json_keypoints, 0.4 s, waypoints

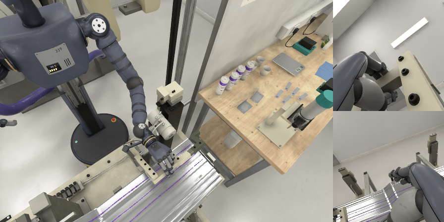R 509 -228 811, 45 64 -62, 84 -55 4, 96, tips 15 -12 123, 21 106 124, 4 106 125, -13 107 122, -28 104 102. L 778 125 491, 83 1 -56, -56 0 -83, 3, tips 16 -36 123, 23 -56 125, 5 -51 124, -10 -43 56, -22 -40 52. Camera 887 -40 1271, -38 38 -84, 62 78 7
{"right": {"points": [454.5, -305.8, 885.3, 460.1, -196.7, 808.9, 557.1, -260.3, 813.5], "thumb": [15.0, -11.9, 123.1], "index": [21.1, 105.6, 124.2], "middle": [3.9, 106.2, 125.3], "ring": [-12.5, 106.7, 121.6], "little": [-28.1, 104.3, 102.2]}, "left": {"points": [679.1, 124.1, 558.7, 771.8, 125.2, 481.6, 784.7, 125.1, 500.7], "thumb": [15.7, -35.7, 123.0], "index": [23.2, -56.1, 124.7], "middle": [5.5, -51.5, 124.2], "ring": [-10.5, -43.3, 56.0], "little": [-21.8, -40.5, 52.4]}}

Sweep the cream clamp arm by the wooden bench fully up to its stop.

{"right": {"points": [457.0, -306.2, 886.1, 462.7, -197.1, 809.7, 559.5, -260.8, 814.0]}, "left": {"points": [602.8, 123.8, 591.0, 715.7, 124.8, 549.0, 721.1, 124.8, 568.2], "thumb": [20.6, -75.0, 101.9], "index": [19.6, -35.2, 114.5], "middle": [5.0, -36.6, 114.1], "ring": [-10.7, -43.5, 55.5], "little": [-21.6, -41.3, 50.7]}}
